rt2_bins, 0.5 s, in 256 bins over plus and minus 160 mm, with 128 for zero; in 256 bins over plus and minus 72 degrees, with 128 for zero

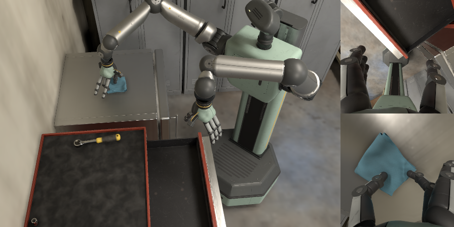R 462 -618 26, 1 0 -100, 99 16 1, 42, tips 0 -30 145, 23 98 133, 0 29 147, -23 103 129. L 526 16 244, 0 0 -100, 0 -100 0, 126, tips 0 76 145, 23 -74 147, 0 -74 147, -23 -74 147. Camera 1232 466 1339, -48 -42 -77, -65 76 -1

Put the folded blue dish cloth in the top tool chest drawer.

0 128 128 122 128 128 128 171 128 128 128 128 127 129 128 128 128 128 128 128 128 128 128 128 128 128 0 128 128 128 128 128 128 128 128 128 128 128 128
